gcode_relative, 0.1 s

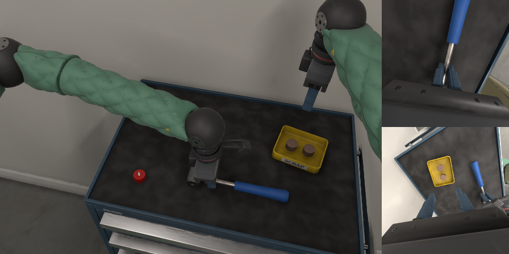R 817 -435 226, 0 0 -100, -100 8 0, 50. L 638 -265 27, 2 -13 -99, -99 -16 0, 10. Camera 177 -386 817, 59 23 -77, 36 -93 0

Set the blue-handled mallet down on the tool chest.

T1 G91 G1 X-0.2 Y0.3 Z0.0
T2 G91 G1 X-0.7 Y0.0 Z-0.3 A0.3 B-0.2 C-0.3 S0.0
